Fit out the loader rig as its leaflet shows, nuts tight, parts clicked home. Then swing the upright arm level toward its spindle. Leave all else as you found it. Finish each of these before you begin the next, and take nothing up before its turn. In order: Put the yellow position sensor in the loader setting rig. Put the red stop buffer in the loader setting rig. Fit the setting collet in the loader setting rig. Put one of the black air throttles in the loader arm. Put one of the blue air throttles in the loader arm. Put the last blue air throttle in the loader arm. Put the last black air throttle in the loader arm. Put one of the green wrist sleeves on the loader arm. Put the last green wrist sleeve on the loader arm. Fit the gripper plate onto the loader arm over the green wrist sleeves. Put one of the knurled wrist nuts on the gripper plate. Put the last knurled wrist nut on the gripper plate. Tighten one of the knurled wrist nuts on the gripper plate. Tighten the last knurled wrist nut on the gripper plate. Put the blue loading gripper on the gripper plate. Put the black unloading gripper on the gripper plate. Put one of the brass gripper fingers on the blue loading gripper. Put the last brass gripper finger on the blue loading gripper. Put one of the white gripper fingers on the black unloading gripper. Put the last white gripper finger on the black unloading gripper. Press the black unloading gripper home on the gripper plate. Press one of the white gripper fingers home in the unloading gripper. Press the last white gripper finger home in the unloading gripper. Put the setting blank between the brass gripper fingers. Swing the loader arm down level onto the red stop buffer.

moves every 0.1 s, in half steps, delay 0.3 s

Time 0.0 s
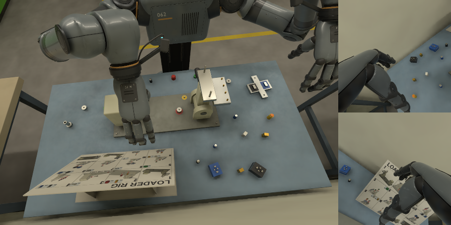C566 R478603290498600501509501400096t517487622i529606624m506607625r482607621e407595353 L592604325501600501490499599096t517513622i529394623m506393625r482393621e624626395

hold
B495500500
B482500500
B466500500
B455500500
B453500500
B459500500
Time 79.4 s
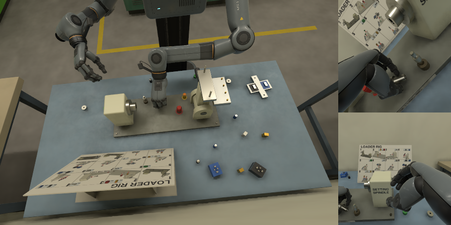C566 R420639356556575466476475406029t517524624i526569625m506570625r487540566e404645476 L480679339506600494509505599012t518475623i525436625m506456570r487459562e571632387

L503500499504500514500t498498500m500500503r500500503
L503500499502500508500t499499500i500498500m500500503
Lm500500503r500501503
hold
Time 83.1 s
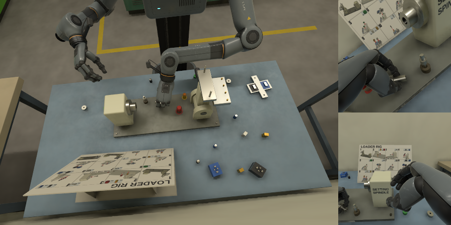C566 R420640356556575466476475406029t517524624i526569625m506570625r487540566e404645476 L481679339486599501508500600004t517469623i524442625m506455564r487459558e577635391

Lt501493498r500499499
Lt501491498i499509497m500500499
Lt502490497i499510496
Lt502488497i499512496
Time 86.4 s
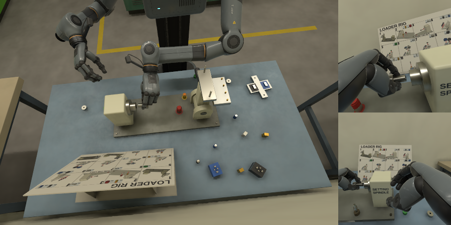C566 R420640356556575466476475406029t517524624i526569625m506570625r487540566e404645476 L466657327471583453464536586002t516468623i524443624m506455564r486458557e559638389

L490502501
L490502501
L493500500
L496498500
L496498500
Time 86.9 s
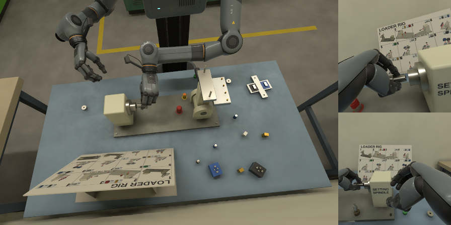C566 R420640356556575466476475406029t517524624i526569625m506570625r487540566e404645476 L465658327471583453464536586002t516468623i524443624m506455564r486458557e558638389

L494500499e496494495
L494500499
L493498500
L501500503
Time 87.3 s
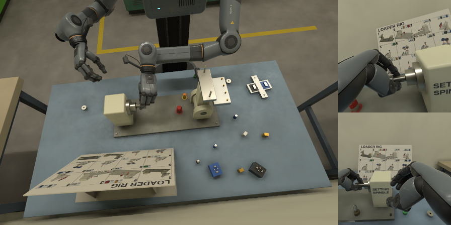C566 R420640356556575466476475406029t517524624i526569625m506570625r487540566e404645476 L463658327471583453464536586002t516468623i524443624m506455564r486458557e556637389

hold
hold
hold
hold
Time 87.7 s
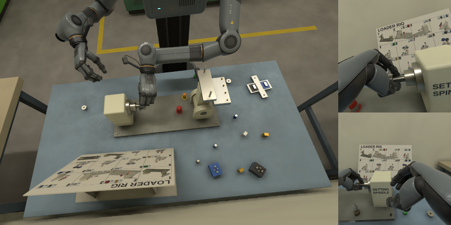C566 R420640356556575466476475406029t517524624i526569625m506570625r487540566e404645476 L463658327471583453464536586002t516468623i524443624m506455564r486458557e556637389

hold
L499498502t505482494i499518492
L497498501t505481494i498519492
hold
hold
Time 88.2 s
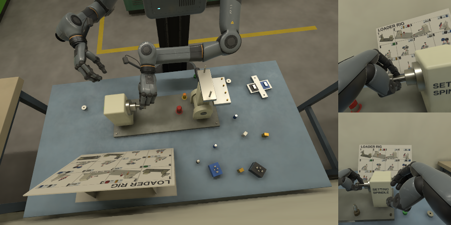C566 R420640356556575466476475406029t517524624i526569625m506570625r487540566e404645476 L463658327471583453464536586002t516467623i524443625m506455564r486458557e556637389

L496498502
hold
hold
L497500501
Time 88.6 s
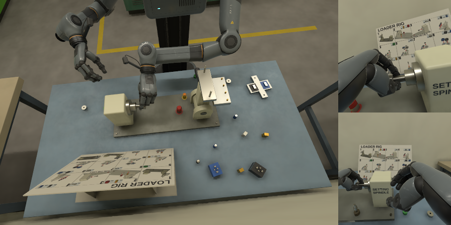C566 R420640356556575466476475406029t517524624i526569625m506570625r487540566e404645476 L463658327471583453464536586001t516467623i524442625m506455564r486458557e556637389

L500498500
hold
L501498503
L502498504
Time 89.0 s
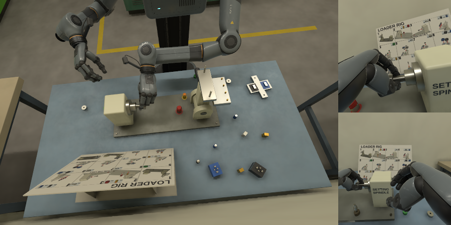C566 R420640356556575466476475406029t517524624i526569625m506570625r487540566e404645476 L463658327471583453464536586001t516467623i524442625m506455564r486458557e556637389

L501500503
L499500502
L497500501
hold
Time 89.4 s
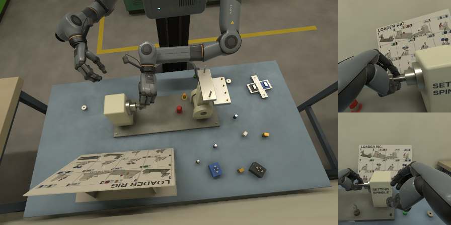C566 R420640356556575466476475406029t517524624i526569625m506570625r487540566e404645476 L463658327470583453464536586001t516467623i524442625m506455564r486458557e557637389

L497500498t506482494i498520491
hold
L499500502
L501500503
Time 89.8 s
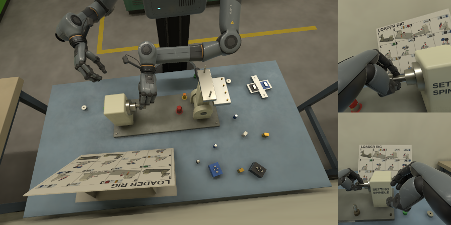C566 R420640356556575466476475406029t517524624i526569625m506570625r487540566e404645476 L463658327471583453464536586001t516467623i524442625m506455564r486458557e556637389

L500502500
L501502498
L504500498
L501500498
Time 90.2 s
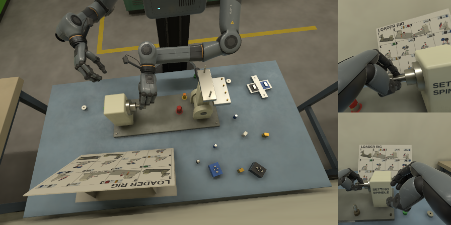C566 R420640356556575466476475406029t517524624i526569625m506570625r487540566e404645476 L463658327471583453464536586002t517467623i524442625m506455564r486458557e556638389

L498500499
L496498500
L496498500
hold
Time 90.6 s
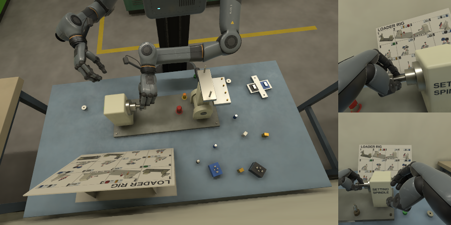C566 R420640356556575466476475406029t517524624i526569625m506570625r487540566e404645476 L463658327471583453464536586002t517467623i524442625m506455564r486458557e556638389

L497498501
L495498501
hold
L497500501
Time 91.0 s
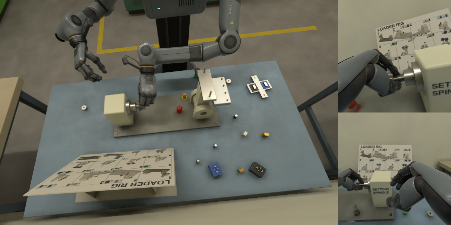C566 R420640356556575466476475406029t517524624i526569625m506570625r487540566e404645476 L463658327471583453464536586002t517467623i524442625m506455564r486458557e556638389

hold
L497498501
L496498500
hold
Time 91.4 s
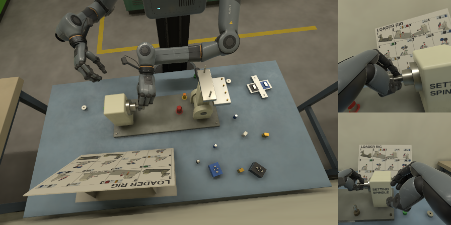C566 R420640356556575466476475406029t517524624i526569625m506570625r487540566e404645476 L462658327471583453464536586002t517467623i524442625m506455564r486458557e555638389

L497498501
L497498501
L497500501
L496500500
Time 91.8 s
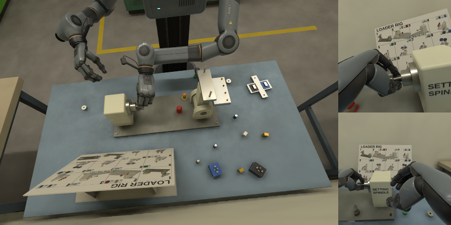C566 R420640356556575466476475406029t517524624i526569625m506570625r487540566e404645476 L461658326471583453464536586002t517467623i524442625m506455564r486458557e554637389

hold
L496498500
hold
L497500501
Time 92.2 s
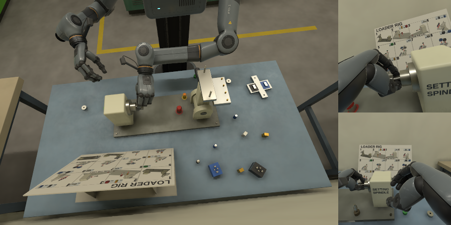C566 R420640356556575466476475406029t517524624i526569625m506570625r487540566e404645476 L460658326471583453464536586002t517467623i524442625m506455564r486458557e553637389

L497500501
L496500500499500497500
hold
L493500500500500500500
hold
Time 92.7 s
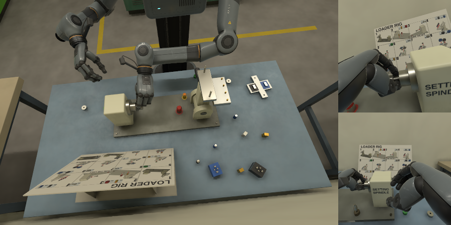C566 R420640356556575466476475406029t517524624i526569625m506570625r487540566e404645476 L460658326471583453464536586002t517467623i524442625m506455564r486458557e553637388

L496500500
L496500500500500500500
hold
L498500499
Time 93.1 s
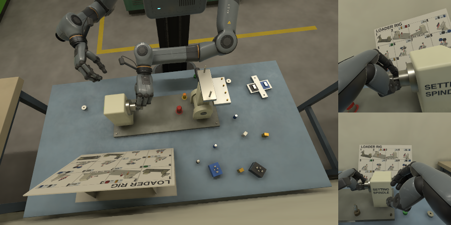C566 R421639356556575466476475406029t517524624i526569625m506570625r487540566e404645476 L460658326472584453464536586002t517467623i524443625m506455564r486458557e552637389

hold
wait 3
Re483480509 L500500500
hold
hold
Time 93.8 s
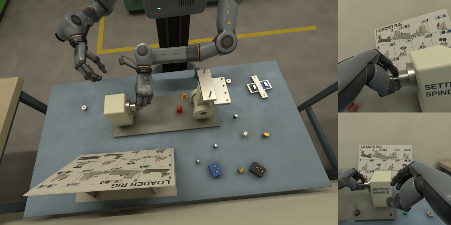C566 R420640356556575466476475406029t517524624i526569625m506570625r487540566e404645476 L460658326472584453464536586002t517467623i524443625m506455564r486458557e552637388

hold
L500500500
hold
hold
hold
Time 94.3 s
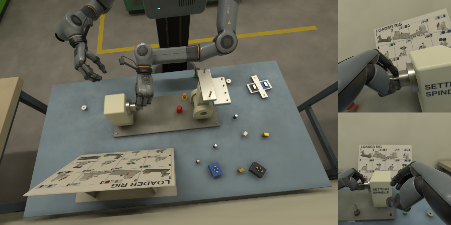C566 R420640356556575466476475406029t517524624i526569625m506570625r487540566e402642478 L460658326472584453464536586002t517467623i524443625m506455564r486458557e552637388

Lt504486496i499515494
Lt501495499i499505498
Lt500501500i500499500
Lt500501500i500499500
Lt500502500i500498500
Lt500502500i500498500
Lt501506500i501493500m500500502r500501501
Lt501513500i501488500m500501506r500501505
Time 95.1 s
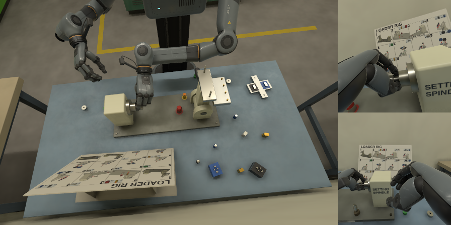C566 R420640356556575466476475406029t517524624i526569625m506570625r487540566e402642477 L460658326472584453464536586005t516469623i525441625m506455564r486458557e552637389

Lt501514500i501490500m500500506r500502506
Lt502513500m500500506r500501506
Lm500500505r500501505
Lt500498501m500500504
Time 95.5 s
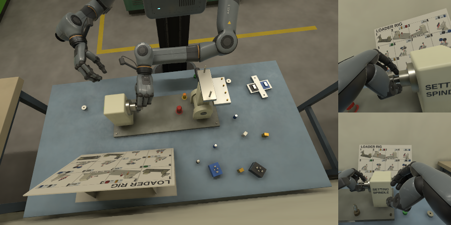C566 R420640356556575466476475406029t517524624i526569625m506570625r487540566e402642477 L460658326472584453464536586020t516480623i526430625m506456569r487459561e553637389

Lt499494501m500500503r500500502
hold
hold
hold
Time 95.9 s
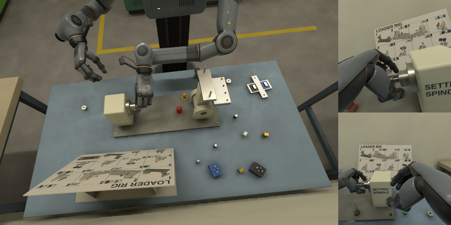C566 R420640356556575466476475406029t517524624i526569625m506570625r487540566e402642477 L460658326472584453464536586024t517483624i526428625m506456574r487460566e552637389

L504500500t500499500
L509500501
L513500501
L517500503
L515500502
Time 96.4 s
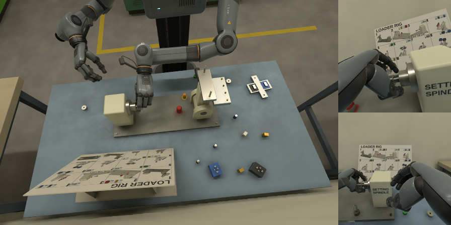C566 R420640356556575466476475406029t517524624i526569625m506570625r487540566e402642477 L460658326472584453464536586021t517480624i526428625m506456575r487460566e553638389

L512500500
L506500501
hold
hold
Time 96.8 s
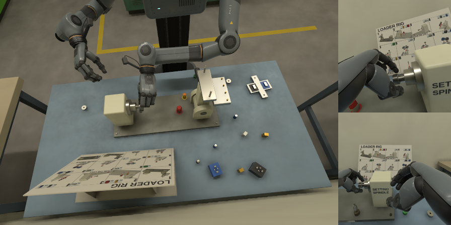C566 R420640356556575466476475406029t517524624i526569625m506570625r487540566e402642477 L464658327472584453464536586021t517480624i526428625m506456575r487460566e556638389

hold
hold
hold
L499498502
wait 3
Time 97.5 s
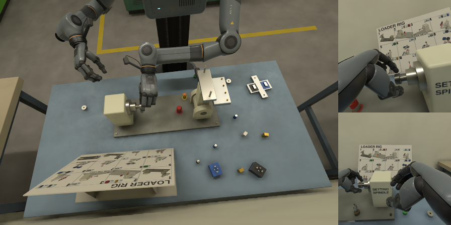C566 R420640356556575466476475406029t517524624i526569625m506570625r487540566e402642477 L464658327472584453464536586021t517480624i526428625m506456575r487460566e556638389

Lt500494500i499505500
hold
Lt500494500i499505500
Lt500495500i499506500
Lt500495500i499506500
Lt500500499i500504500
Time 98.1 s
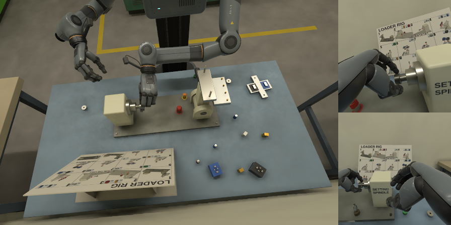C566 R420640356556575466476475406029t517524624i526569625m506570625r487540566e402642477 L464658327472584453464536586014t517475624i525432625m506456575r487460566e556638389

Lt501493498i500506498m500500499
Lt501487497i499511496m500500497r500500497
Lt502482495i499515494
Lm500500497r500500497
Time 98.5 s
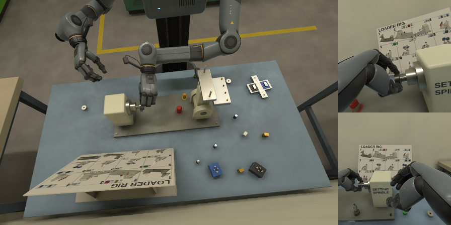C566 R420640356556575466476475406029t517524624i526569625m506570625r487540566e402642477 L464658327472584453464536586011t516473624i525435626m506456575r487460566e556638389

Li499516494m500500497r500500497
Lm500500497r500500497
Lm500500497r500500497
hold
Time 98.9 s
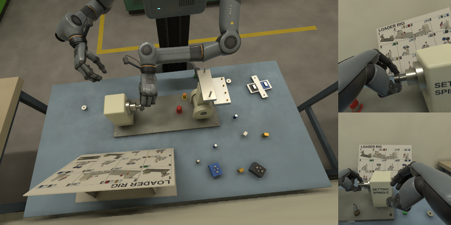C566 R420640356556575466476475406029t517524624i526569625m506570625r487540566e402642477 L464658327472584453464536586008t516471623i525436625m506456572r487460563e556638389

Lm500500497r500499497
hold
L500500500t504484496m500500497r500499498
L497500501
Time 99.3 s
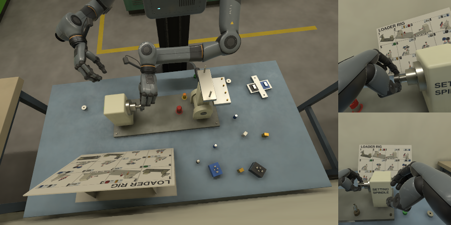C566 R420640356556575466476475406029t517524624i526569625m506570625r487540566e402642477 L464658327472584453464536586008t515471623i525436625m506456567r487459559e556638389

L496500500m500499498r500499499
L496500500
L493500500
L493500500
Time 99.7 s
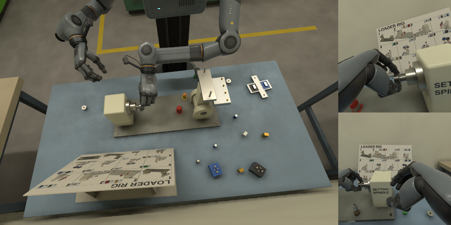C566 R420640356556575466476475406029t517524624i526569625m506570625r487540566e402642477 L464658327472584453464536586009t516471624i525436625m506456564r487458557e556638389

L494500499
L494500499
L494500499
L494500499
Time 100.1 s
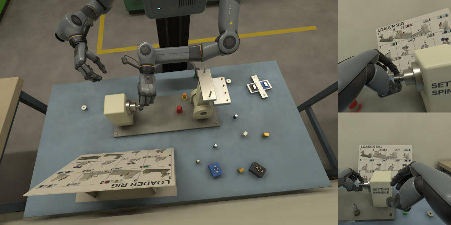C566 R420640356556575466476475406029t517524624i526569625m506570625r487540566e402642477 L463658327472584453464536586009t516471624i525436625m506455564r486458557e555638389

L494500499
L494502499
L494502499
L492502498
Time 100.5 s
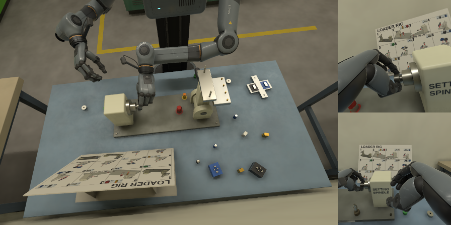C566 R420640356556575466476475406029t517524624i526569625m506570625r487540566e402642477 L461658327472584453464536586009t516471624i525437625m506455564r486458557e554638389

L492502498
L494502499
L494502499
L494502499
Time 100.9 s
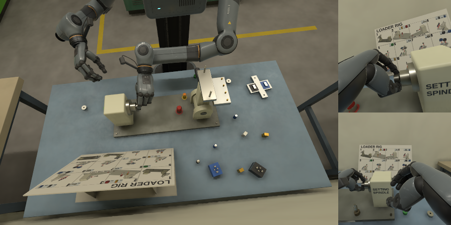C566 R420640356556575465476475406029t517524624i526569625m506570625r487540566e402642477 L460658327472584453464536586009t515471624i525437625m506455564r486458557e552638389

L494502499
L494502499t506484496r500499500
hold
hold
L494502499
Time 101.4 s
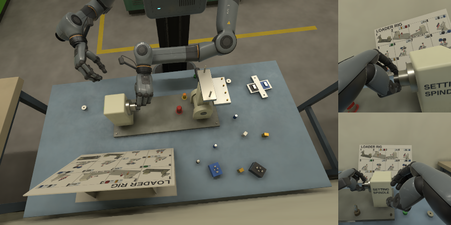C566 R421639356556575466476475406029t517524624i526569625m506570625r487540566e402642477 L460658327472584453464536586009t515471623i525437625m506455564r486457557e552638389

hold
L492502498
L489502498
Lt507483495
L489502498
R496502500 L487502499
hold
L488502497
hold
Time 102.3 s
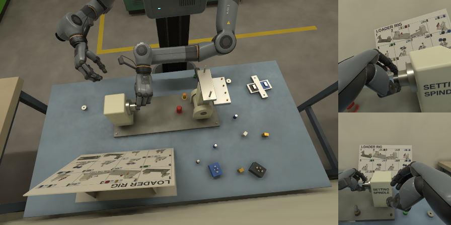C566 R421639356556575466476475406029t517524624i526569625m506570625r487540566e402642477 L459658327472584453464536586008t514471623i525437624m506455564r486457557e551638389

Lt509484496
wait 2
L489502498
L494502499
L496502500
L497502501e503494495
R499500497 L498502499t509483495
L500502500
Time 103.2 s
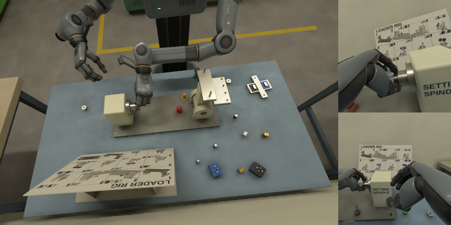C566 R420639356556575465476475406029t517524624i526569625m506570625r487540566e402642478 L459658327472584453464536586008t515471623i525437625m506455564r486457557e551638389

L500502500
hold
L500500500
hold
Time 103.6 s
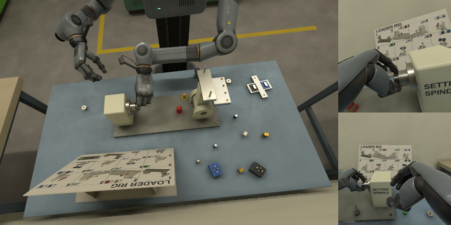C566 R420639356556575465476475406029t517524624i526569625m506570625r487540566e402642477 L460658327472584453464536586009t516471623i525436625m506455564r486457557e552637388

L501500498
hold
hold
hold
L503500499
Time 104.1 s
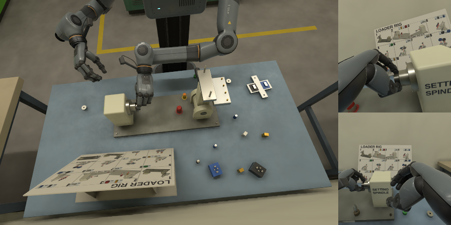C566 R420639356556575465476475406029t517524624i526569625m506570625r487540566e401642477 L460658327472584453464536586009t517471624i525436625m506455564r486457557e553637388

L504500500
L505500499
L505500499
L505500499
hold
L505500499
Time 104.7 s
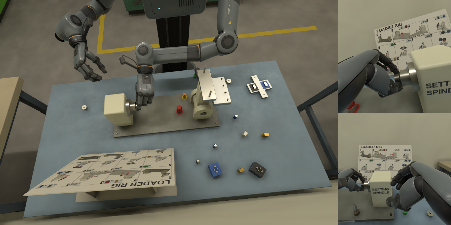C566 R420639356556575465476475406029t517524624i526569625m506570625r487540566e401642477 L461658327472584453464536586009t518471624i525437625m506455564r486457557e554638389

R502500501 Lt504483495
hold
hold
L501500498
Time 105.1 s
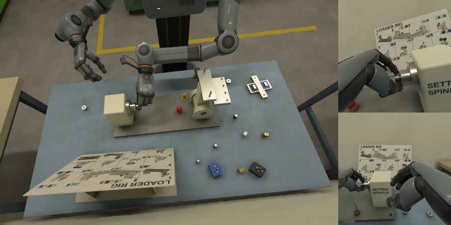C566 R420640356556575465476475406029t517524624i526569625m506570625r487540566e402642477 L461658327472584453464536586009t519472624i525437625m506455564r486457557e554638389

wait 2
Lt502491498i499508498
Lt501500500i500501500
Lt500501500i500499500
Lt500501500i500498500
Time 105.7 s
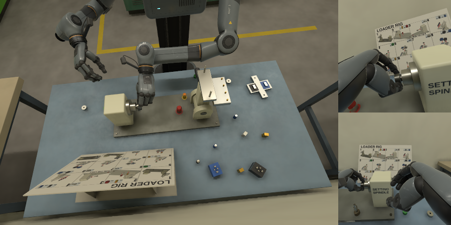C566 R420640356556575466476475406029t517524624i526569625m506570625r487540566e402642478 L461658327472584453464536586010t518472624i525436625m506455564r486457557e554638389

Lt500501500i500498500
Lt500502500i500497500
Lt500506500i501494500m500501504r500502504
R500500500 Lm500500506r500502506
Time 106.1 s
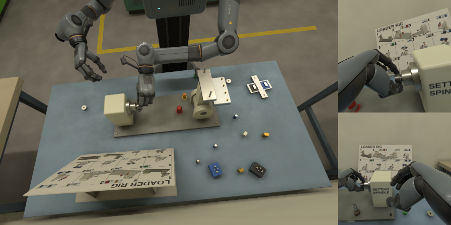C566 R420640356556575466476475406029t517524624i526569625m506570625r487540566e402642477 L462658327472584453464536586013t518474624i525434625m506455564r486457557e554638389

Lt499503500m500500506r500502507
Lm500500506r500501505
Lm500501505r500501504
Lm500501504
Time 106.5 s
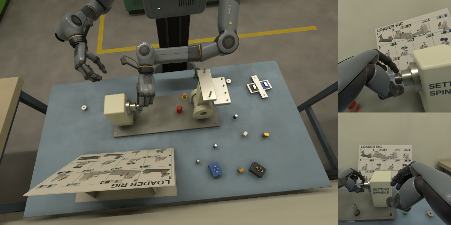C566 R420640356556575466476475406029t517524624i526569625m506570625r487540566e402642477 L462658327472584453464536586021t518479624i526428625m506455569r487459562e554638389

hold
hold
L504500500
L506500501
L513500501499500502500
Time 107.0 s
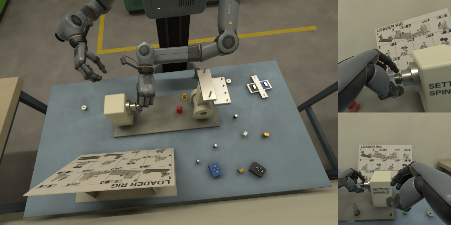C566 R420640356556575466476475406029t517524624i526569625m506570625r487540566e402642477 L461658327472584453464536586021t517479624i526428625m506457575r487460566e554638389

L518500501500500504500
L518500501500502512500
L513502501501504519500
L512504500499506525500
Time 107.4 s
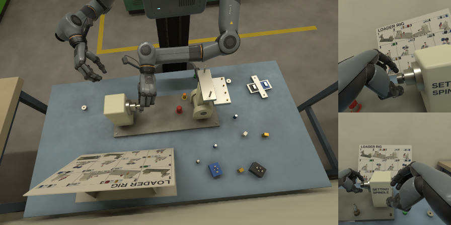C566 R420640356556575466476475406029t517524624i526569625m506570625r487540566e402642478 L464658327470583453463536586021t517479624i526428625m506457575r487460566e557638389

L511504502500506528500
L508502502501506531500e538512518
L509502501500506532500
L507504500499506530500
